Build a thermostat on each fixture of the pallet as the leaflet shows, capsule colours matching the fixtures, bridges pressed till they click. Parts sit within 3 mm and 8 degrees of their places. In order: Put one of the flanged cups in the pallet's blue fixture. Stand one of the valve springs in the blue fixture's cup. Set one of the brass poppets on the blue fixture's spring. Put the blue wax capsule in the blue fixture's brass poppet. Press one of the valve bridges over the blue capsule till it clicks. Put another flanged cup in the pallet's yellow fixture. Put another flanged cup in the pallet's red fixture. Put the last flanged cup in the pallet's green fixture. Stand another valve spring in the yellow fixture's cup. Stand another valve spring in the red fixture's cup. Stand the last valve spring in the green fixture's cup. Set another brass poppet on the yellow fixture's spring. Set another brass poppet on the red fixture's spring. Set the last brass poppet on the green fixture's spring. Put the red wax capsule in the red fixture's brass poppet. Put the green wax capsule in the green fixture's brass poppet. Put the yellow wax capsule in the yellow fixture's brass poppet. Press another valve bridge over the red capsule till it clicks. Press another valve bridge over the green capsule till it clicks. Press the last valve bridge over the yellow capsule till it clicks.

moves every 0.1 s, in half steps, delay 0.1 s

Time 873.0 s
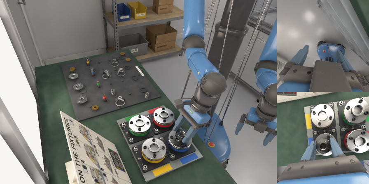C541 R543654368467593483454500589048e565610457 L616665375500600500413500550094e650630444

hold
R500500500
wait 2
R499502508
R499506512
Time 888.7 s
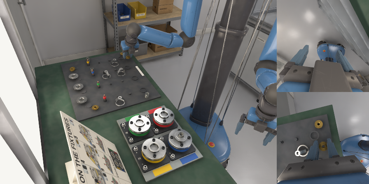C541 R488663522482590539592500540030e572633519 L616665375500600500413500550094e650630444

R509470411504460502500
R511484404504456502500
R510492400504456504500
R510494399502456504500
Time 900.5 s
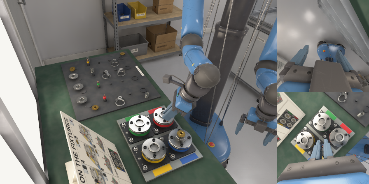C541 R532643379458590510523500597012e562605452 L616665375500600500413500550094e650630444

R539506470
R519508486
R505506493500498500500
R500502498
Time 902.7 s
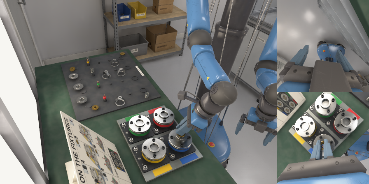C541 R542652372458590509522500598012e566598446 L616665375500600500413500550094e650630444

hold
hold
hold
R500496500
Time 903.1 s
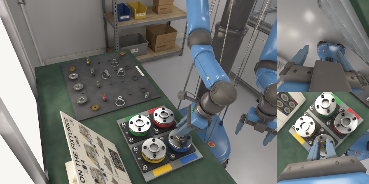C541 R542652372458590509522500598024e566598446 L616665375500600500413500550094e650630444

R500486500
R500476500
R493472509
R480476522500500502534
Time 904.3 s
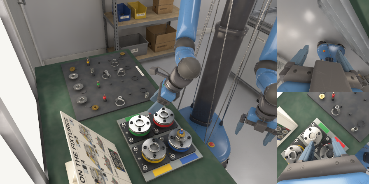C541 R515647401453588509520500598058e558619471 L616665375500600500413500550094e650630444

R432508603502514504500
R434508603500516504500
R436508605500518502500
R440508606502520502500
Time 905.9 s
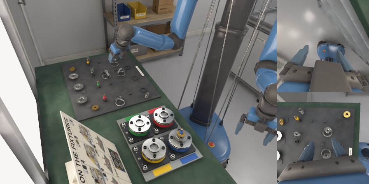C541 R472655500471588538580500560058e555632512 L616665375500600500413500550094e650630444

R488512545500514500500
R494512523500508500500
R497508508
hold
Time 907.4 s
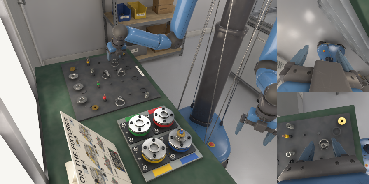C541 R469662512478588542589500546058e554632513 L616665375500600500413500550094e650630444

R500534500
R502528500
R502518500500500500460
R500508500500500500460
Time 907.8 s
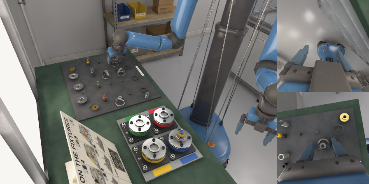C541 R469668512478588542589500546058e555632514 L616665375500600500413500550094e650630444

R500502500500500500460
hold
R500498500500500500460
R500498500500500500490
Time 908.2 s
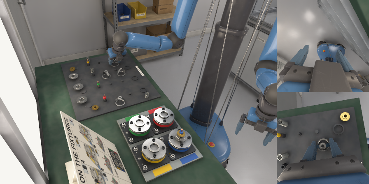C541 R469669512478588542589500546044e556632514 L616665375500600500413500550094e650630444

R500496500500500500490
R500484500500500500490
R502468496500498500500
R510452475500490500500
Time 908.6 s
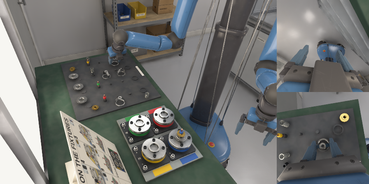C541 R469667512478588542589500546043e555632514 L616665375500600500413500550094e650630444

R519442450502480500500
R528450421504468502500
R536466400504458502500
R539478392502456502500
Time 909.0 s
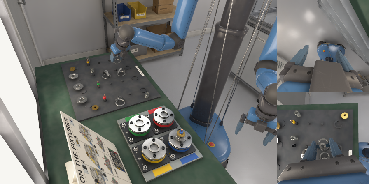C541 R474656498469587539578500562043e556632513 L616665375500600500413500550094e650630444

R539486392500456502500
R543490387502456502500
R545490385502456502500
R549490383500456502500
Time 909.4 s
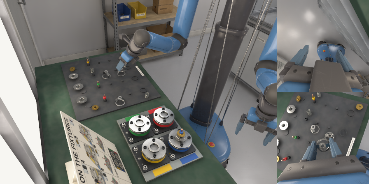C541 R483652473456585528553499585043e560632511 L616665375500600500413500550094e650630444

R551490382498458502500
R553488382500460500500
R555488382500460500500
R559490384498462500500
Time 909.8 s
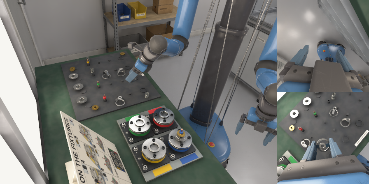C541 R495649447448585513524499597043e560632506 L616665375500600500413500550094e650630444

R561490385498466500500
R561488387500468498500
R563488387500470498500
R565488387498470498500
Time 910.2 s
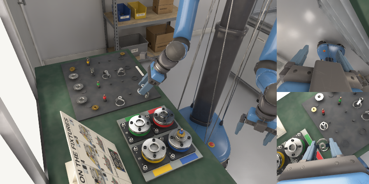C541 R509647422447585500498499600043e560630495 L616665375500600500413500550094e650630444

R567488387500472496500
R569488389500474496500
R569486391500476496500
R570486393499478494500
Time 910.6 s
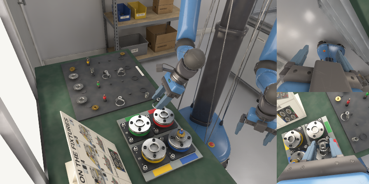C541 R524644398449586489478499597043e562625480 L616665375500600500413500550094e650630444

R570488395499478494500
R563490407499482494500
R553492422499486494500
R535498448500490496500
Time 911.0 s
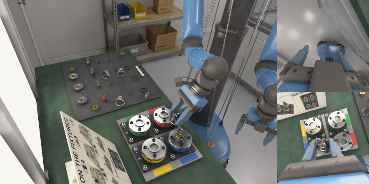C541 R539642376455588483464499593043e566615464 L616665375500600500413500550094e650630444

R519502470500494498500
R509502487
R502500496500498500500
hold
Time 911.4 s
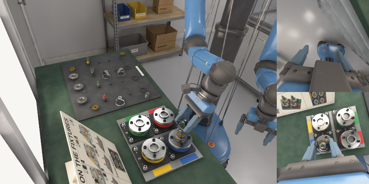C541 R543642370457588482460500592043e567611458 L616665375500600500413500550094e650630444

R500500500
hold
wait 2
R498506500
R498516500
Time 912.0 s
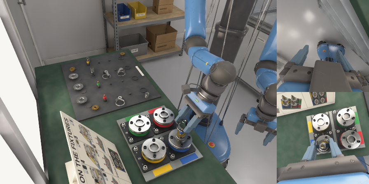C541 R543643370457588481460500591043e567611458 L616665375500600500413500550094e650630444

R500522502
R500524502
R500526500
R500528500500498500500
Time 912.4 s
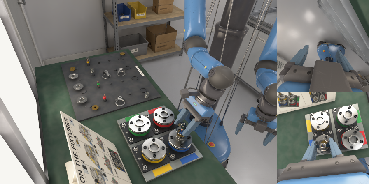C541 R543648370457588482460499592043e567612459 L616665375500600500413500550094e650630444

R500528500
R500526502
R500520500
R502516500
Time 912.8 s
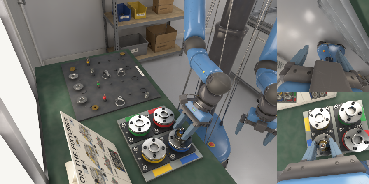C541 R543654370457588481459499591043e567613460 L616665375500600500413500550094e650630444

R502508500
R500502502
hold
hold
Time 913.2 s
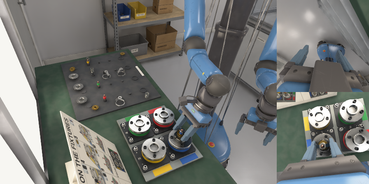C541 R543655370457588481459500591043e567613461 L616665375500600500413500550094e650630444

R500506500
R500512500
R498518500
R498524500
R496528500
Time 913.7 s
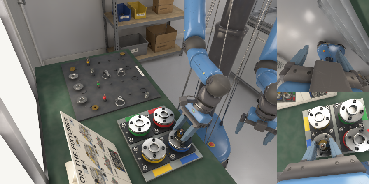C541 R543655370456588480459500591043e567613461 L616665375500600500413500550094e650630444

R496532500
hold
hold
R498526500
R500520500
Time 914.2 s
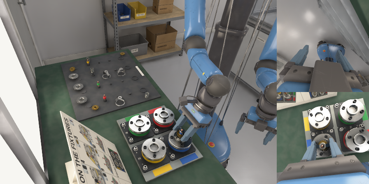C541 R543656370456587480459500591043e567613461 L616665376500600500413500550094e650630444

R500512500
R502506502
R502504502
R502502502500498498512
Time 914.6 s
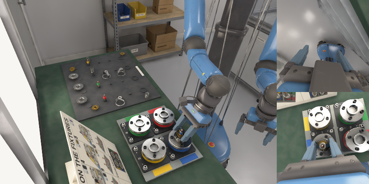C541 R543656370456588481459500591043e567613461 L616665375500600500413500550094e650630444

hold
hold
hold
hold
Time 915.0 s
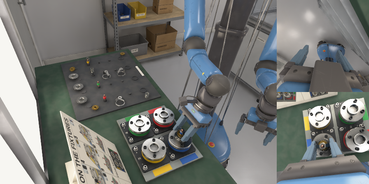C541 R543656370457588480458500591050e567613461 L616665375500600500413500550094e650630443

hold
R500496500
R500484500
R500468500500500500507
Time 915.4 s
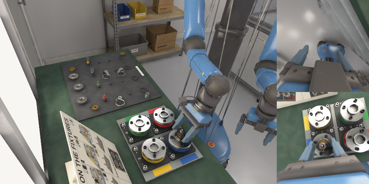C541 R543655370457588480458500591055e567613461 L616665375500600500413500550094e650630444

R494454505
R481448510
R452462525502502500500
R422480542
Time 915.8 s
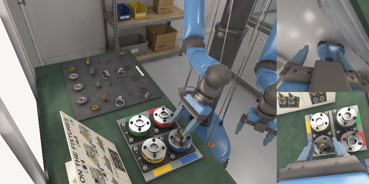C541 R540645372457588480458500591062e566613461 L616665375500600500413500550094e650630444

R401496554500502498500
R392508561500504498500
R390512561
R390512561502502500500
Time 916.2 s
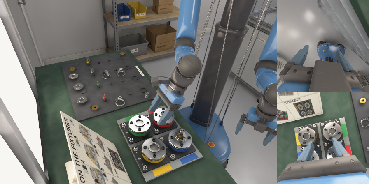C541 R517645384458589482460500592062e558618468 L616665375500600500413500550094e650630444

R390512561
R389512559500502500500
R390512561500504498500
R390510561
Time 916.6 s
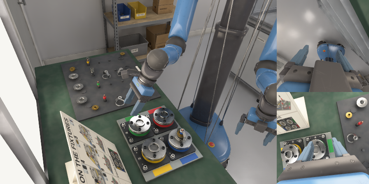C541 R492648397459589483461500592062e549621476 L616665375500600500413500550094e650630444

R390510561502502500500
R390512561502502500500
R389510559500502500500
R390510561500502500500
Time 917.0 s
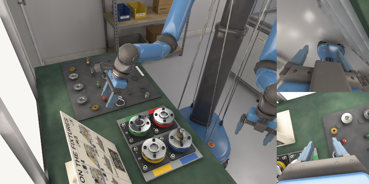C541 R467651411460590484463500593062e539620481 L616665375500600500413500550094e650630444

R392512561500502500500
R393512559500502500500
R409514551500502500500
R428516539500502500500
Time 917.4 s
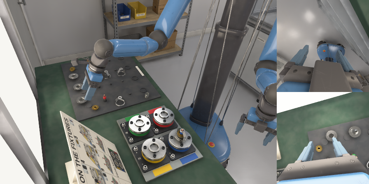C541 R443654424460590485464500593062e528617483 L616665375500600500413500550094e650630444

R456518524
R483516510
R496510502
hold
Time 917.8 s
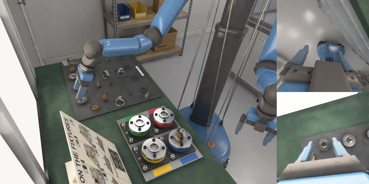C541 R434658429460591485465500594062e522614485 L616665375500600500413500550094e650630444

hold
hold
hold
R500500500
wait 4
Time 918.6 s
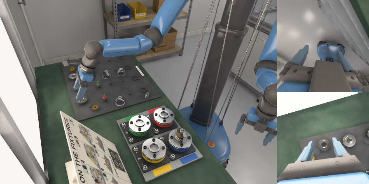C541 R434658429460590485465500594062e522614485 L616665375500600500413500550094e650630444

R502510500
R502522502
R502532502
R500538500
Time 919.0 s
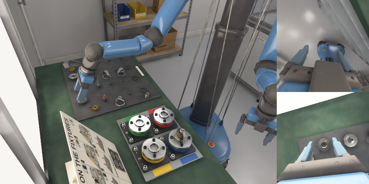C541 R435661429460590485465500594062e522614485 L616665375500600500413500550094e650630444

R502536500
R502524500500500500460
R500512500500500500460
R500502500500500500460
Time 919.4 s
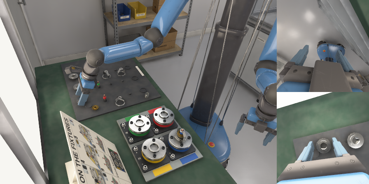C541 R435668429460591485465500594062e523615485 L616665375500600500413500550094e650630444

R500498500500500500460
R500498500500500500490
R500500500500500500490
R500498500500500500490
R500484500
R504470498
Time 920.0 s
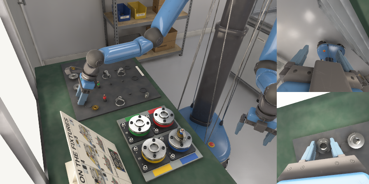C541 R435668429460591485465500594048e522614485 L616665375500600500413500550094e650630444

R515456488
R531446473
R556452452500498500500
R576468434500496500500
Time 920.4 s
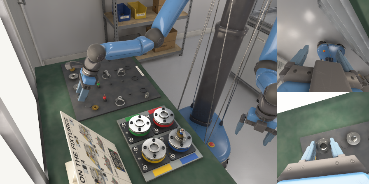C541 R438659426460590485465500594048e524615484 L616665375500600500413500550094e650630444

R587482425
R591490423500496498500
R589494423
R589494421500496500500
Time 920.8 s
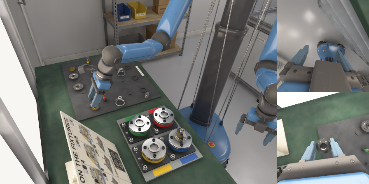C541 R457654410461590484462500593048e532616478 L616665375500600500413500550094e650630444

R591494421500496500500
R591492421500496500500
R591492421500496500500
R591494423500496500500
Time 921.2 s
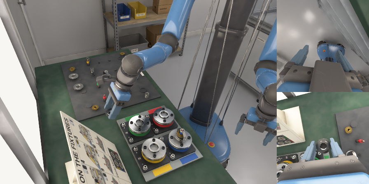C541 R477653392461590483460500592048e539615470 L616665375500600500413500550094e650630444

R591494423500496500500
R591492423500496498500
R589492423500496498500
R585496425498496500500
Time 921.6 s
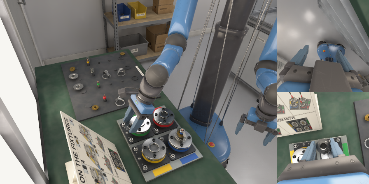C541 R498652374461591483457499590048e546609460 L616665375500600500413500550094e650630444

R574500436498496500500
R558504452
R535506470500498498500
R517508486
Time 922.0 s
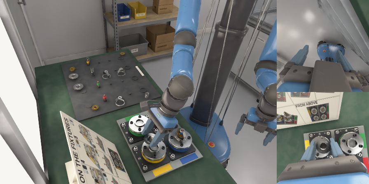C541 R514652360462590481455500589048e553601450 L616666375500600500413500550094e650630444

R506506495
hold
R500500500
hold
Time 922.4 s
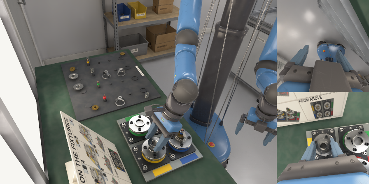C541 R516653358462591481455500589048e553599448 L616665375500600500413500550094e650630444

hold
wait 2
R500504502
R500512502
R500516500
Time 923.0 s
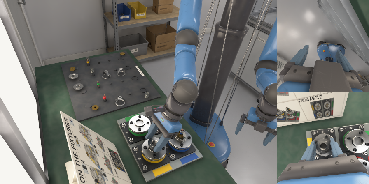C541 R516654358462591481455500589048e553599448 L616665375500600500413500550094e650630444

R500518500
R500516500
R500514500
R500506500
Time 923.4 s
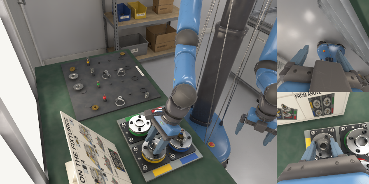C541 R516658358462591481455500589048e553599448 L616665375500600500413500550094e650630444

hold
hold
hold
R500500500500500500512
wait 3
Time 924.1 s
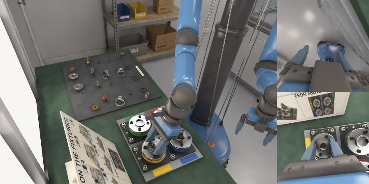C541 R516659358462591481455500589053e553599448 L616665375500600500413500550094e650630444

R500496500
R498486502
R495476509
R477474526500502500500
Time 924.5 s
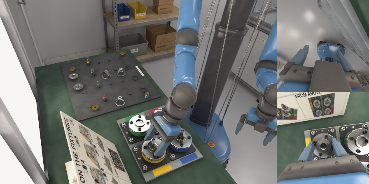C541 R516658358462591481455500589060e553599448 L616665375500600500413500550094e650630444

R455478549500504500503
R433486569500506500500
R420494584500508500500
R415500591500508500500
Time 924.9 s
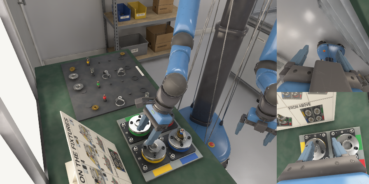C541 R507653368462591482457500590060e550607456 L616665375500600500413500550094e650630444

R415502591500508502500
R415502591502508502500
R413502591502508500500
R413502591500508500500
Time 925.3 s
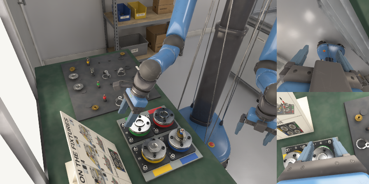C541 R487653389461591484462500593063e544615469 L616665375500600500413500550094e650630444

R415502591500508500500
R415502591500508500500
R415502591500508502500
R415500591502508502500
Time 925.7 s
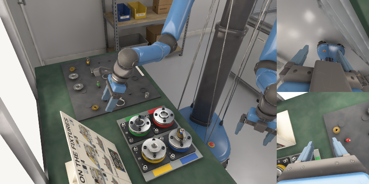C541 R468653409460591486468501595063e538619479 L616665375500600500413500550094e650630444

R415500591502510500500
R413502591500510500500
R413502591500508502500
R415500591500508502500
